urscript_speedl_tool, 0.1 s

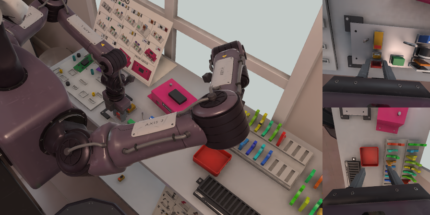R 205 835 628, 0 100 0, 59 0 81, 60. L -170 1002 779, 0 100 1, 73 0 -68, 34. Base. Camera 1038, 0 77 63, 100 0 0

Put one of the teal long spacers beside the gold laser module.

speedl(in_tool([0.000, 0.000, 0.000, 0.00, 0.00, 0.00]), a=5) # right
rq_move(115) # right
speedl(in_tool([-0.002, 0.002, -0.064, 0.00, 0.00, 0.00]), a=5) # left
rq_move(177) # left
set_base([0.000, 0.000, 0.00])
